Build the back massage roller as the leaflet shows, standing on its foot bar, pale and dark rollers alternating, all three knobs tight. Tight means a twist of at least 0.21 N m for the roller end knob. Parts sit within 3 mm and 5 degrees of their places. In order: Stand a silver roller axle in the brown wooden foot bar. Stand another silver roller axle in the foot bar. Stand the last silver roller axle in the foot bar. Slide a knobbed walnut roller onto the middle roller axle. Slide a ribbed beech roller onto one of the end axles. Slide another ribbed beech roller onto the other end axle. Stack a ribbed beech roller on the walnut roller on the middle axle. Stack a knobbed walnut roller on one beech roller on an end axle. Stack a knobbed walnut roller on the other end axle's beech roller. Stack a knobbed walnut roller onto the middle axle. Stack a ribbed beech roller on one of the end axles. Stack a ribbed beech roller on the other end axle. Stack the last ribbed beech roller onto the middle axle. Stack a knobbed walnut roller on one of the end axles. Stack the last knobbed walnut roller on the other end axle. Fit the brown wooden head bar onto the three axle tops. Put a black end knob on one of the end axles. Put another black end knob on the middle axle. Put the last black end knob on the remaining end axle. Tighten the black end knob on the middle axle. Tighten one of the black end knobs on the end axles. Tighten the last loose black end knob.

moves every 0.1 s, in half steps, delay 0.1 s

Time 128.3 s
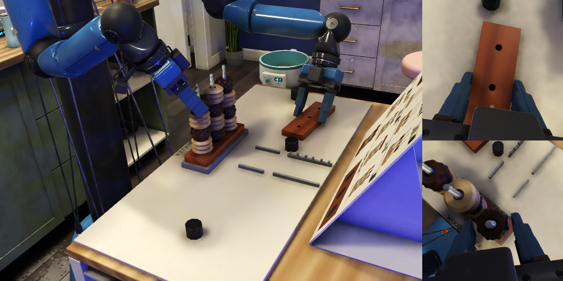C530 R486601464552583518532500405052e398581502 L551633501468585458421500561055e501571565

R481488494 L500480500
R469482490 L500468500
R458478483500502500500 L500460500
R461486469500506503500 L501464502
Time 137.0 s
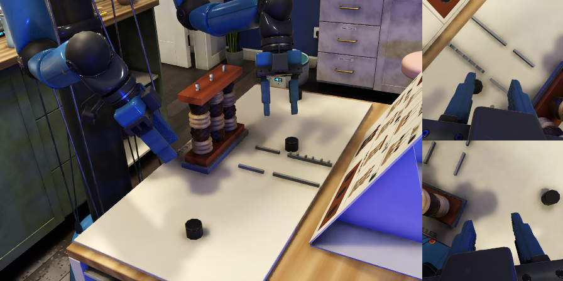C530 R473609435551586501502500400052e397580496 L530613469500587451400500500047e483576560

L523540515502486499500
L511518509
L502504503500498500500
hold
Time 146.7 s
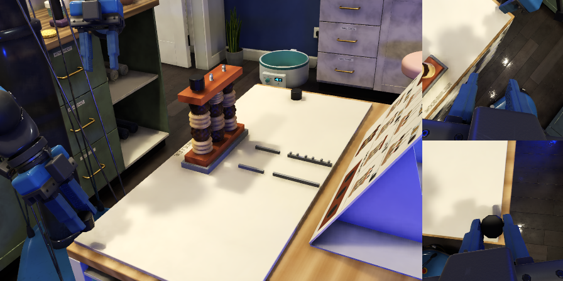C530 R435623402546588487473500404030e363572476 L439576463500588453400501501041e425575551

hold
hold
hold
hold
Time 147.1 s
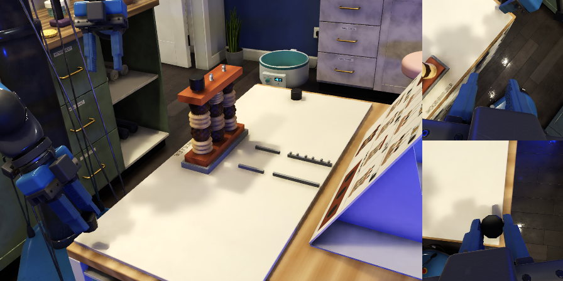C530 R437624402545588487473500404030e364572475 L440577463500588453400500501041e425575551

hold
hold
R511492512500496500500 L517508510500494500507
R519482526501490502500 L531518522501488502500
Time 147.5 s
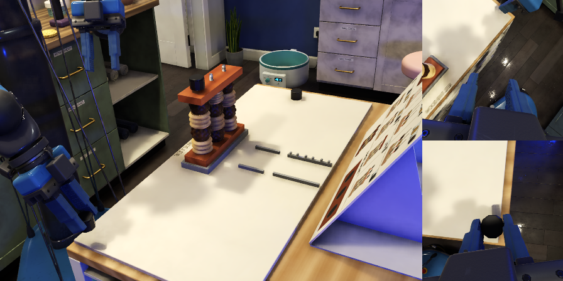C530 R436624402546588487472500404030e363572475 L440577463500588453400500501041e425575551

R531466544501484502500 L550528536501480502500
R545450559501480502500 L568538547503470500500
R554438569501476502500 L578546555506466501500
R560434570500474500500 L582548560506466501500
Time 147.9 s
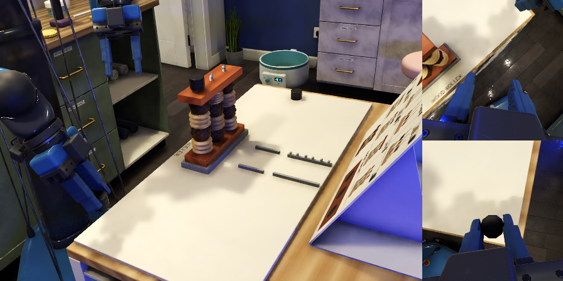C530 R443617411546589493483500401030e366572477 L451583470506589455401500485048e426578558

R560432568499474498500 L582546567507464500500
R559430566498476497500 L578544572510462500500
R556432565497476495500 L575544574510464500500
R558432564497476495500 L574546573510464500500
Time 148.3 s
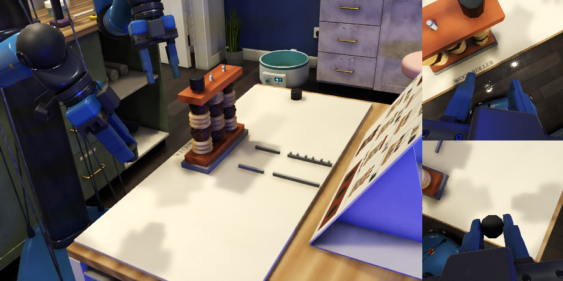C530 R455603425547588499500499400030e372570479 L467592482516591461407500462048e426580567

R559430566497476495500 L573548571510462500500
R562432569497478495500 L574548570510464500500
R561440575498478497500 L576546569509464499500
R560446577498478497500 L575542571509462499500
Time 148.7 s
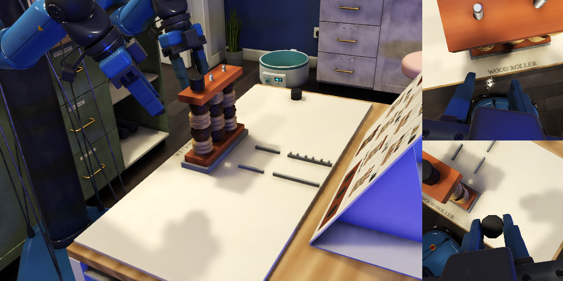C530 R470586441550587506520495402030e381567481 L485604500525594475424503436048e426581572

R561458582500478497500 L574538570508462497500
R559472590502476499500 L576534566505462497500
R555488591501478502500 L581530565503464498500
R552504586503482505500 L587528563502464496500
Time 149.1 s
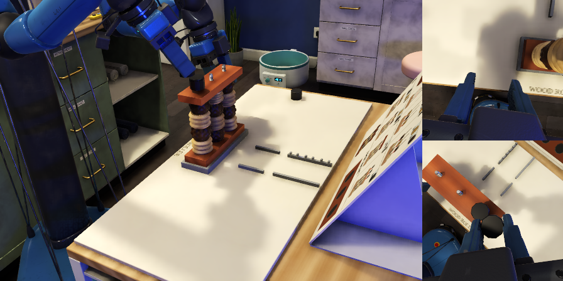C530 R484577460549586514537494407030e391562484 L503613515531594489445508417048e429581574

R540522570505484507500 L593528559500464493500
R526532550505488507500 L599528552497466492500
R514526527503494505500 L598524548493466490500
R507516510 L596516545492468489500
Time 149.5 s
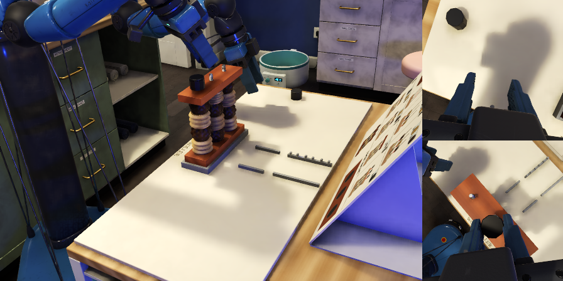C530 R493581476543588522548499412030e397558489 L523620528536593497470509405048e436579573

R501508502 L595510540491472487500
L592504535490474485500
L571500528490482490500
L548496515493488493500
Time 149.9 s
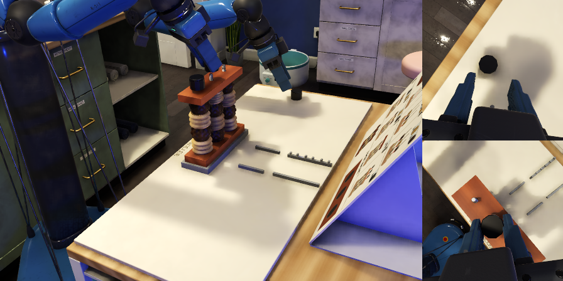C530 R494584477542588523549500413030e398557489 L542623536543590500491504401048e446576571

L523496505
hold
hold
hold
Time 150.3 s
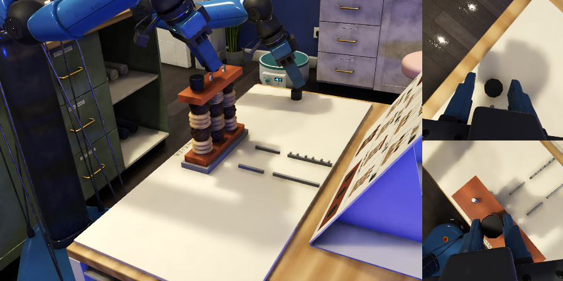C530 R494584477542588523549500413030e398557489 L551623540547588499499500400048e450575571

hold
hold
R499500498
R499502496
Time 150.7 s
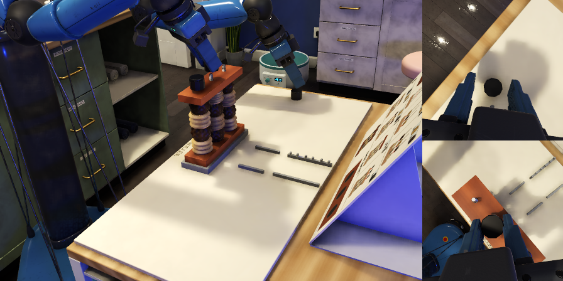C530 R494584477542588523549500413030e398557489 L551623540547588499498500400048e450575571

R498506494498500501500
R498506494
R498506494
R499506496
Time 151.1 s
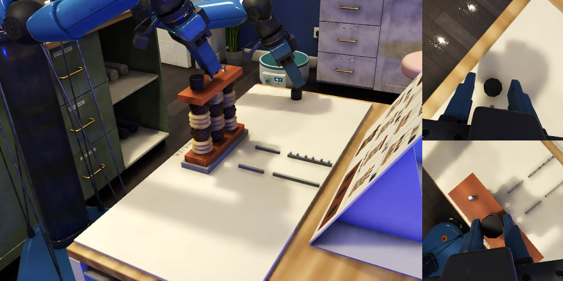C530 R494585476541588523549499413030e398557489 L551623539547588499498500400048e450575571

R499506498
R498506501
R498510501
R500500500
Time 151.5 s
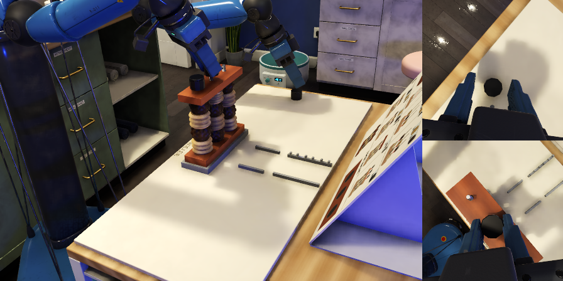C530 R494585475542588523549499413030e398558489 L551623540547588499498500400048e450575571

hold
R500500500
hold
hold
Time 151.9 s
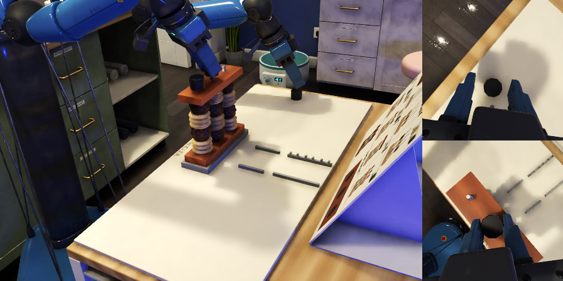C530 R494585475541588523549499413030e398558489 L551623539547588499498500400048e450575571

hold
R500496500
R500492500
R500492500
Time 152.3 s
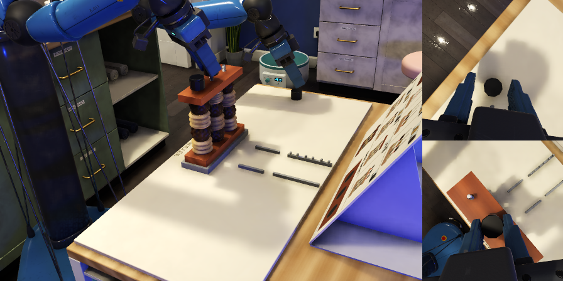C530 R493585475541588522549499413030e398558489 L551623540547588499498500400048e450575571

hold
hold
hold
R500502503500500503500
R498506504
